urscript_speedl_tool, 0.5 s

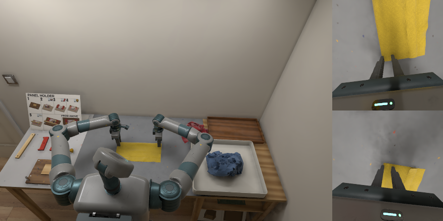R -32 1327 985, 0 100 0, -2 0 -100, 26. L -335 1327 989, 0 100 0, -1 0 -100, 26. Base. Camera 1349, 1 70 71, 100 -2 0

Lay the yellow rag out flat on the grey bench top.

speedl(in_tool([-0.001, 0.000, 0.004, 0.00, 0.00, 0.00]), a=5) # right
rq_move(203) # right
speedl(in_tool([0.000, -0.001, 0.004, 0.00, 0.00, 0.00]), a=5) # left
rq_move(203) # left
set_base([0.000, 0.000, 0.000])
